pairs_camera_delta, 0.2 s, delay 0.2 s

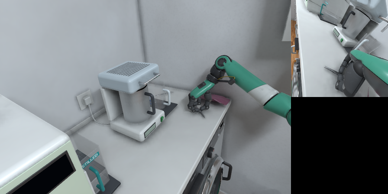R 283 74 901, 12 88 47, -99 14 -1, 0, tips 24 44 133, 27 70 135, 9 54 82. Camera 523, -12 -88 -47

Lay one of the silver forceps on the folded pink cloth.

position x=-3 y=-14 z=-10 rotation rx=+0.7 ry=+4.9 rz=+2.7 thumb thumb_x=+1 thumb_y=+6 thumb_z=-3 index index_x=+1 index_y=-6 index_z=-3 middle middle_x=+0 middle_y=+1 middle_z=-3
